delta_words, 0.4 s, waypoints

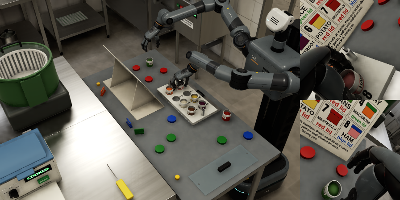R -25 1205 1785, 0 100 0, -90 0 -43, 70, tips 17 3 124, 28 90 124, 6 90 125, -13 40 67. L 147 1305 1519, -1 100 0, 100 1 10, 49, tips 17 -15 123, 27 -80 125, 6 -80 124, -14 -43 57. Base. Camera 1349, -2 68 73, 100 3 0

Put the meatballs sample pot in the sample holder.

R right 0t500500500i500500500m500500500r500500501 L up 9 open 4t500503500i500499500m500499500r500502509 B500500500
